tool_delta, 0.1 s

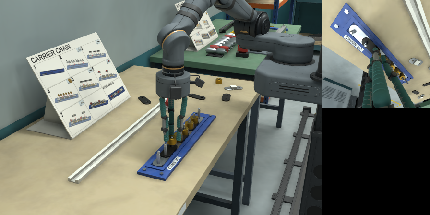R 34 561 1122, 0 100 0, -91 0 41, 29. Base. Camera 1471, 0 39 92, 100 0 0

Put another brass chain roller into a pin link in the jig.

R499500511500500500471 B500500500
